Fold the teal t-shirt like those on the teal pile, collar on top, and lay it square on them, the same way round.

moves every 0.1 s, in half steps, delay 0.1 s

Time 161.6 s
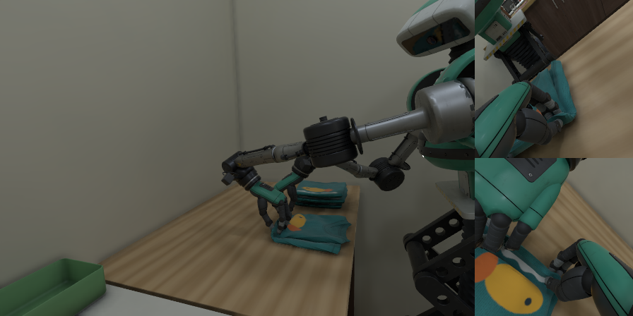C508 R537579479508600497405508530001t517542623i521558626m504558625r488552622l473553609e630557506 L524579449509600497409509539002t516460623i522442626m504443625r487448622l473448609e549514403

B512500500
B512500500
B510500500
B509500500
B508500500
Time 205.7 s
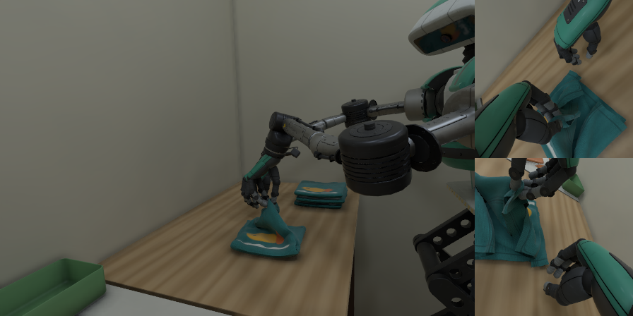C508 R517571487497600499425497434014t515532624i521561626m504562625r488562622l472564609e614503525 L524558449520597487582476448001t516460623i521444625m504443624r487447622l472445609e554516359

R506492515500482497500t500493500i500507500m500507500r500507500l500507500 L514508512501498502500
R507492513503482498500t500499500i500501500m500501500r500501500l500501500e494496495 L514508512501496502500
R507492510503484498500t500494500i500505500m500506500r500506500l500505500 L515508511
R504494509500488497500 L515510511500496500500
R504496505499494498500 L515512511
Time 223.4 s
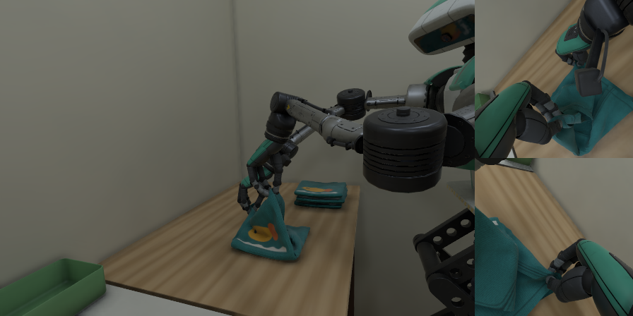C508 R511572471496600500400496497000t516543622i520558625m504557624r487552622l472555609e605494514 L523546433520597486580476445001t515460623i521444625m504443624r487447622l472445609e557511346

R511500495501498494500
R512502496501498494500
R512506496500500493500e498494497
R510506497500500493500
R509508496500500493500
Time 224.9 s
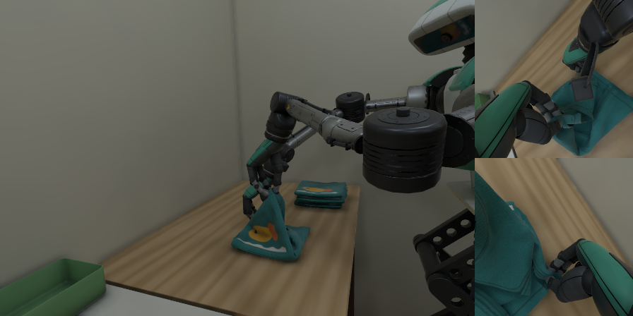C508 R516579469514599500401514496000t516543622i520558625m504557624r487552622l472555609e603497510 L523546433520597486580476445001t515460623i521444625m504443624r487447622l472445609e557511346

hold
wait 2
R503500500
R504500499t500509497i500491497m500497499r500501500l500501500
R507498500t499499500i501498499m500502500r500506500l500506500
R507498500t499492502i501502500m500503500r500508500
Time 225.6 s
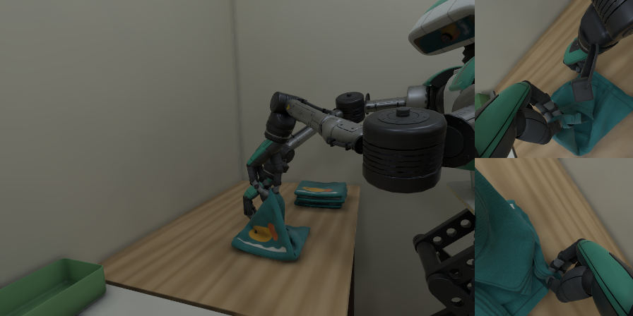C508 R517579469514599500401514497000t516543622i520558625m504557625r487553622l472555609e603497510 L523546433520597486580476445001t515460623i521444625m504443624r487447622l472445609e557511346

R507498503t499487502i500506500m500507500r500510500l500508500
R509500506t499486502i500507500r500507500l500507500
R507500507t500492501i500505500
R506500508t500498500i500501500
R504498509500498503500t500501500l501501500
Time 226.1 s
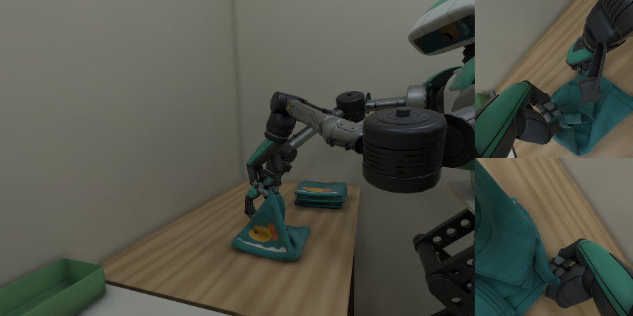C508 R519579470514599500401514497020t515529624i521564625m504564625r487564622l472566609e604496512 L523546433520597486580476445001t515460623i521444625m504443624r487447622l472445609e557511346

R507498510
R508498511500498503500
R509498513e508490511
R509498513501496502500
R508498514501494502500r500501500
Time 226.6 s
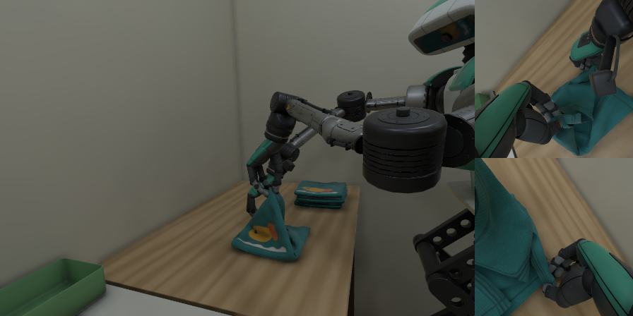C508 R520579473512599500401512495019t515530624i521564625m504564625r487564622l473566609e606494516 L523546433520597486580476445001t515460623i521444625m504443624r487447622l472445609e557510346

R509498516500492503500
R509496516500488503500t500499500i500501500l500501500
R509494519500486503500
R507492517500486503500m500501500
R507492517500488503500
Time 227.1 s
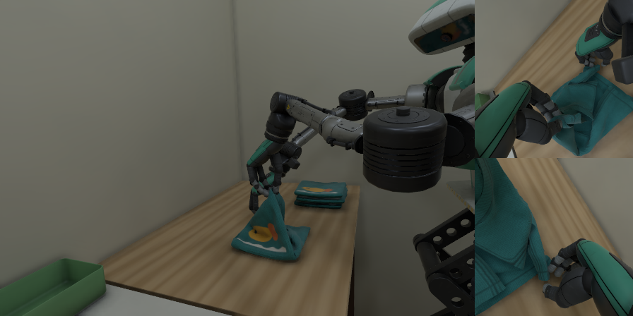C508 R523578478509600502402509485020t515529624i521564625m504564625r487565622l473567609e610494521 L523546433520597486580476445001t515460623i521444625m504443624r487447622l472445609e557511346

R506490518500486503500t500499500i500501500m500502500r500501500l500501500
R505490516498480501500
R503492518497474502500t500498500i500502500r500502500l500502500
R500490517498470504500t500499500
R500488517498468504500t500498500i500502500m500502500r500502500l500502500
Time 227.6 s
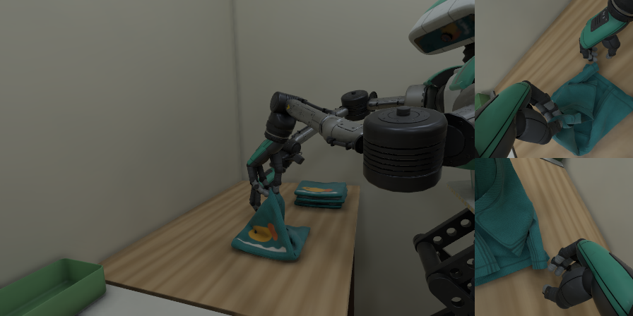C508 R523576482506600502406506467023t515528624i521566625m504566625r487566622l473568609e614496526 L523546433520597486580476445001t515460623i521444625m504443624r487447622l472445609e557511346

R499488516497468502500
R499490516498470501500t500498500i500502500r500502500l500502500
R498488514500470503500i500501500
R497488512498472504500i500501500m500501500e501512502
R497488512497474502500
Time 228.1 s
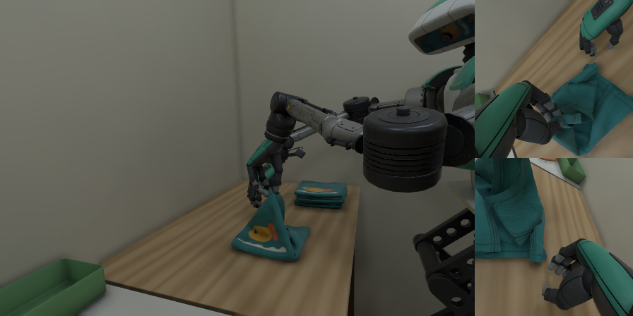C508 R523573486503600501419503441027t515526624i521568625m504568625r487569622l473571609e616501527 L523546433520597486580476445001t515460623i521444625m504443624r487447622l472445609e557511346

R497488510498476501500t500499500i500501500m500502500r500501500l500501500
R497490510498478501500
R497492510500480503500t500498500i500501500r500501500l500501500
R497492507500482503500i500501500l500501500
R499492506498484501500
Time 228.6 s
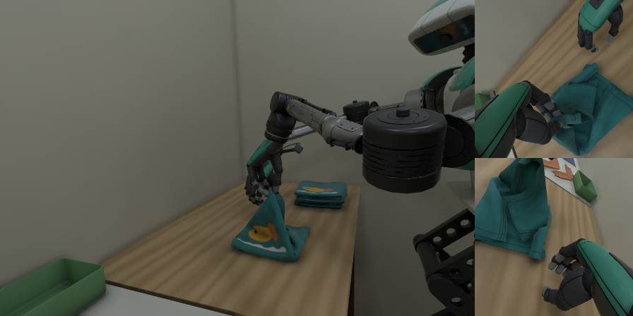C508 R522570489500600500433500425030t514524624i521569625m504570625r487570622l473572609e615504526 L523546433520597486580476445001t515460623i521444625m504443624r487447622l472445609e557511346

R500496503
R498498501500498500500
R500498500
hold
hold
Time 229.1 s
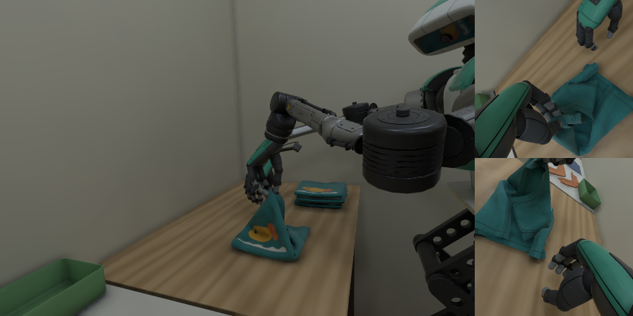C508 R522569490500600500438500422031t514524624i521570625m504570625r487570622l473572609e615505525 L523546433520597486580476445001t515460623i521444625m504443624r487447622l472445609e557511346

R499500496500498500500
R499498491
R498498487502498499500
R495498484502496499500
R496500481500496500500
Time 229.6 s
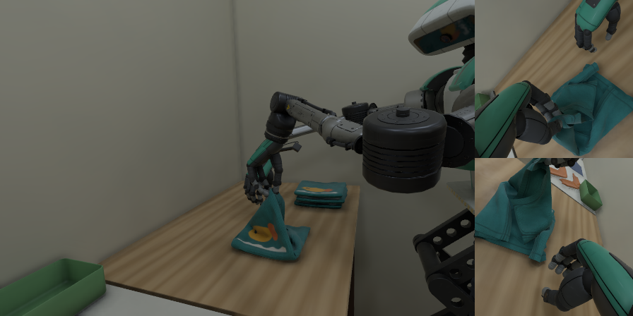C508 R521569487501600500440501420031t514524624i521570625m504570625r487570622l473572609e613505524 L523546433520597486580476445001t515460623i521444625m504443624r487447622l472445609e557511346

R496500481500496500500
R497498482500496500500
R496498481501496502500
R495500476501496502500
R494502475500496500500
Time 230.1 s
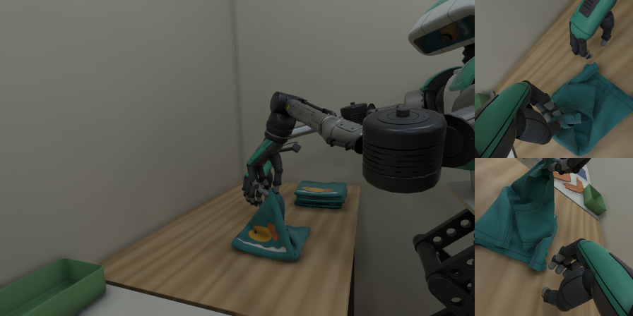C508 R520569482500600501443501418031t514524624i521570625m504570625r487570622l473572609e611505521 L523546433520597486580476445001t515460623i521444625m504443624r487447622l472445609e557511346

R494502475500494500500
R496504474500494500500e488498484
R497506475500496500500e488496484
R496506474
R496506474
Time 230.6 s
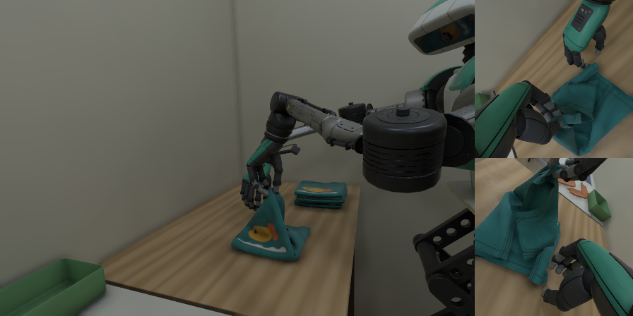C508 R518570475500600501446501416031t514524624i521570625m504570625r487570622l473572609e608506517 L523546433520597486580476445001t515460623i521444625m504443624r487447622l472445609e557510346

R494510475
R495512479
R496514481500498500500
R496516488
R497516492
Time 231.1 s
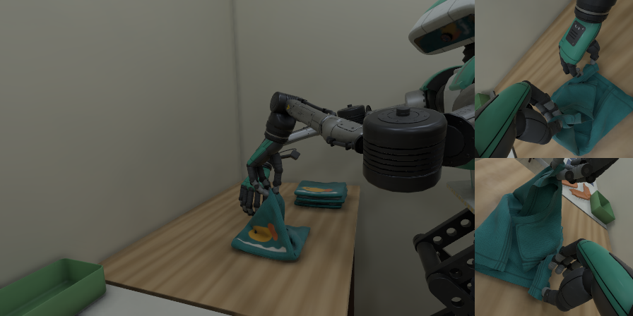C508 R517574469501600501446501416031t514524624i521570625m504570625r487570622l473572609e605508512 L523546433520597486580476445001t515460623i521444625m504443624r487447622l472445609e557511346

R498518497
R499518498
R499518498
R498516501
R498514504
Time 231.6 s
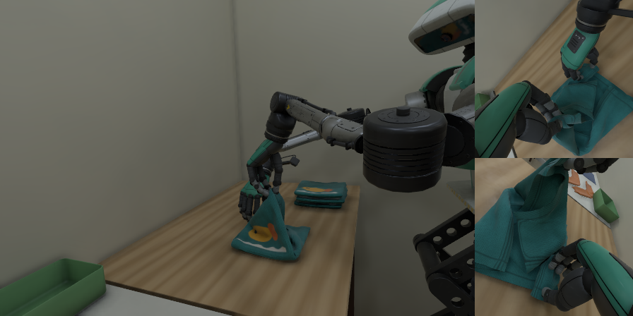C508 R516579469500600501447501416031t514524624i521570625m504570625r487570622l473572609e605511510 L523546433520597486580476445001t515460623i521444625m504443624r487447622l472445609e557511346

R500512503
hold
hold
R500494500t501500500
R500486500
